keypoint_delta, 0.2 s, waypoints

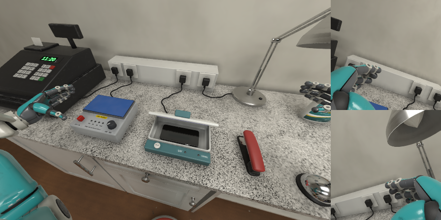R 305 155 197, -88 15 44, 43 -13 89, 63, tips 10 -8 81, 14 69 82, 3 70 83, -8 70 80, -19 69 68. L -238 194 230, 93 19 32, 29 19 -94, 63, tips 10 20 74, 14 -80 77, 3 -80 77, -8 -80 75, -19 -77 61. Camera 424, 0 70 71, 100 0 0

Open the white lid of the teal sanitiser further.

R500500500 L524512503489532497500512495t500498501i500502501m500502501r500502501l500500500
